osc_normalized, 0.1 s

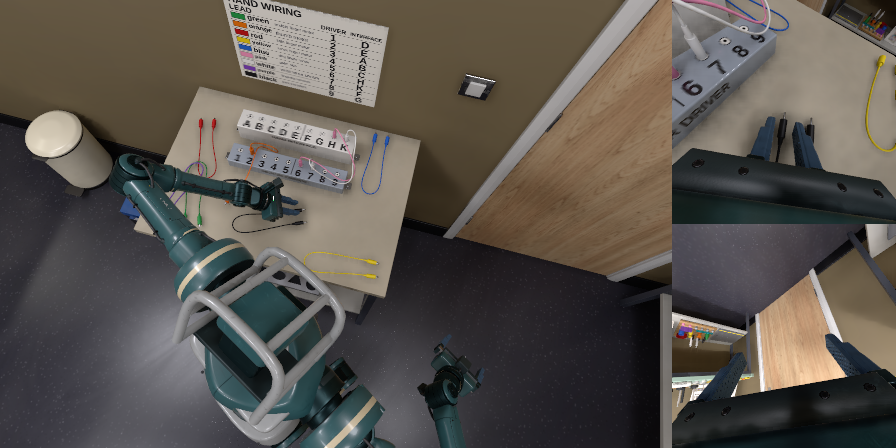R 410 -329 98, 71 0 -71, 0 100 0, 110. L 367 337 33, 59 -39 -71, -56 -83 0, 25. Base. Camera 63 -134 1344, 26 24 -93, 74 -68 3

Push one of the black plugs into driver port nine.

[0.000, 0.000, 0.000, 0.000, 0.000, 0.000, -1.00, 0.001, 0.002, -0.028, 0.000, 0.000, 0.000, 0.54, 0.000, 0.000, 0.000]
